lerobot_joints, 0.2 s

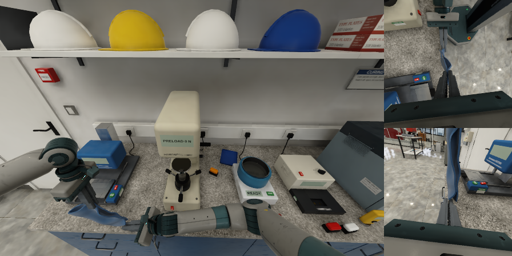R joints 43 4 -98 95 15 -25 30, 371 323 934, 9 88 -47, 99 -11 0, 3. L joints 36 73 -35 134 86 -104 -36, 379 401 1127, -10 0 -99, -99 0 10, 5. Torso joints 914. Camera 143 6 1658, 83 2 -56, 3 -100 0
{"right_j1.pos": 43.0, "right_j2.pos": 4.3, "right_j3.pos": -98.4, "right_j4.pos": 94.7, "right_j5.pos": 15.4, "right_j6.pos": -25.3, "right_j7.pos": 30.1, "right_grip.pos": 2, "left_j1.pos": 35.7, "left_j2.pos": 72.9, "left_j3.pos": -35.1, "left_j4.pos": 133.9, "left_j5.pos": 85.7, "left_j6.pos": -104.3, "left_j7.pos": -36.1, "left_grip.pos": 4, "t1.pos": 914.2}

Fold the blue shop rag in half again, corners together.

{"right_j1.pos": 43.0, "right_j2.pos": 4.3, "right_j3.pos": -98.4, "right_j4.pos": 94.7, "right_j5.pos": 15.4, "right_j6.pos": -25.3, "right_j7.pos": 30.1, "right_grip.pos": 0, "left_j1.pos": 35.7, "left_j2.pos": 72.8, "left_j3.pos": -35.1, "left_j4.pos": 133.8, "left_j5.pos": 85.8, "left_j6.pos": -104.5, "left_j7.pos": -36.0, "left_grip.pos": 0, "t1.pos": 914.3}
